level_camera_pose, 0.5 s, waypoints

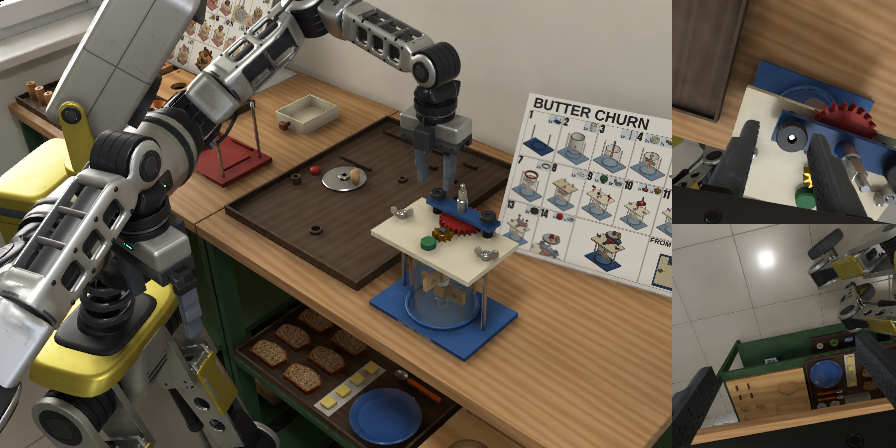R -260 638 746, 0 100 0, -71 0 70, 110. L 117 740 1157, 0 100 0, 78 0 -63, 40. Base. Camera 970, -4 58 81, 100 7 0
R435660437500600500429500570110 L529685539500600500578500437040 B500500500

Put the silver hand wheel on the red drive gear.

L524685557500600500594500466040
